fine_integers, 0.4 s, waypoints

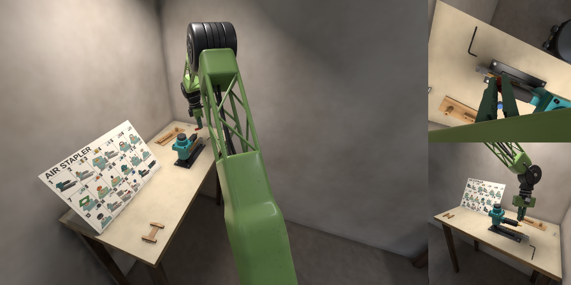R 927 -140 144, -9 -15 -98, -99 10 7, 10. Base. Head -23 35. Camera 21 160 707, 75 -32 -57, -39 -92 0
92695,-13970,14425,20031,-21952,822,982,0,0,0,-4026,6116

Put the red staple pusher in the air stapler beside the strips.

96976,-15391,12910,25321,-15995,2511,0,-39,28,2,-4020,6118
